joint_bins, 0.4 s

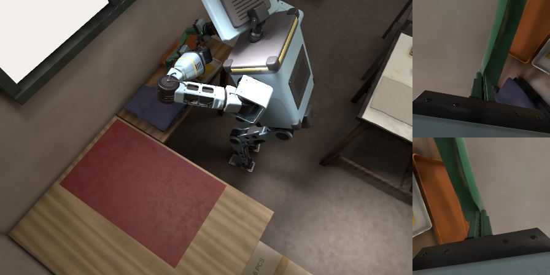R joints 130 39 -109 135 26 -88 16, 528 -140 180, 88 0 -47, 47 0 88, 2. L joints 128 24 -105 128 30 -94 19, 527 60 181, 88 -1 -47, -47 0 -88, 2. Torso joints 382. Base. Camera -51 951 1364, 17 -40 -90, -92 -39 0

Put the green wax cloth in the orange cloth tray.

128 127 128 127 128 128 128 12 128 129 128 128 128 129 128 0 128 127 108 102
